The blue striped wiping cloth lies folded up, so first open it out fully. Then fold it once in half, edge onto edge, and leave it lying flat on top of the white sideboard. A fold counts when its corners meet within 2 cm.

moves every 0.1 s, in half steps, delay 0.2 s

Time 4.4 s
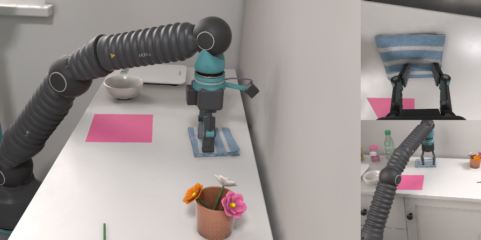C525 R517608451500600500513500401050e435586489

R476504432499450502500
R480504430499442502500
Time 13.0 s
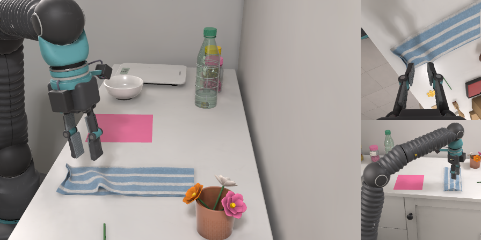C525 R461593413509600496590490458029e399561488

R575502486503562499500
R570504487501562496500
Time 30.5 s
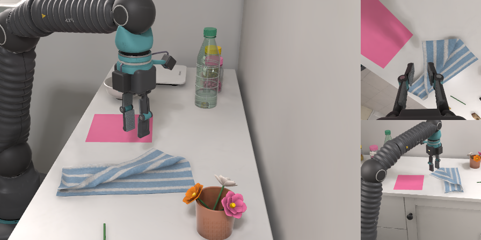C525 R480595441500600499576500435030e404561496

R511520498500496500500
R521538495500490500500
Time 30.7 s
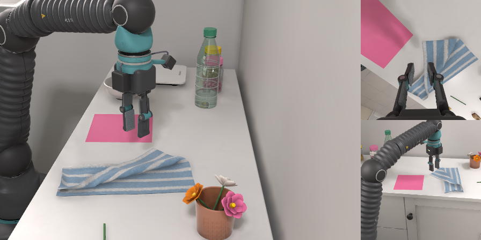C525 R480595441500600500576500435030e404561496

R523548494500490500500
R518552495500492500500
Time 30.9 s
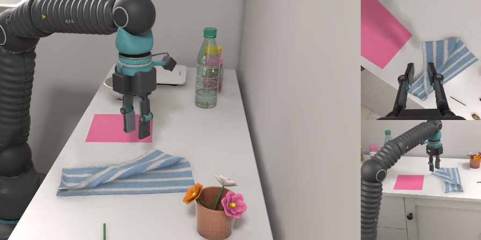C525 R481597441500600500576499436030e405561496

R511542498
R504528501500498500488
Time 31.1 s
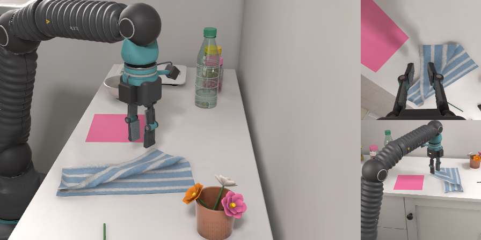C525 R483602440500600500579500439030e406561495

R503514499
R502504497500500500478
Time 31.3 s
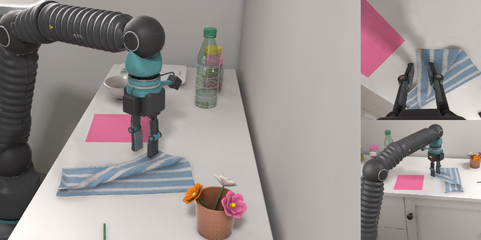C525 R485607440500600500580500440030e407562495

R502502497
R504502498500500500493
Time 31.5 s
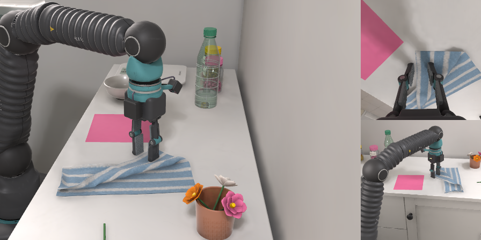C525 R485608440500600500580500441028e407562495

R504500498
R504500498500500500495
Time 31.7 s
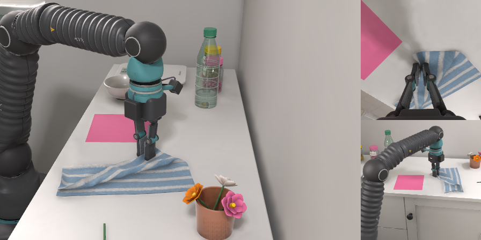C525 R485609439500600500580500440006e407562495

R504500498
R504500498
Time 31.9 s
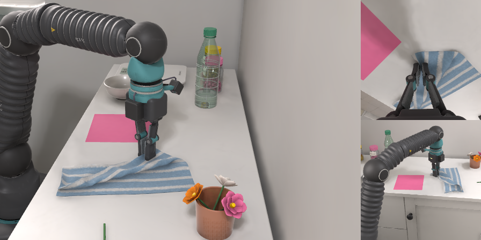C525 R486609439500600500580500441005e408562495

R504500498
R505496496
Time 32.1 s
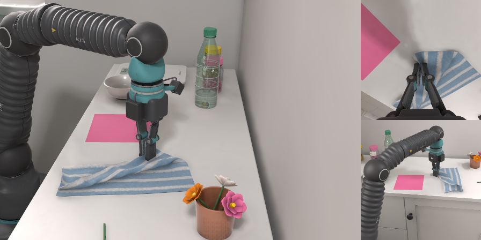C525 R486609439500600500580500441002e408562494

R506476495
R506458495
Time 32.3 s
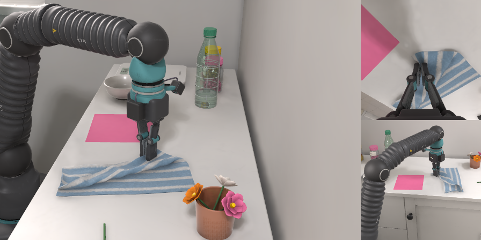C525 R487609438500600500580500441002e408562494

R505468496
hold
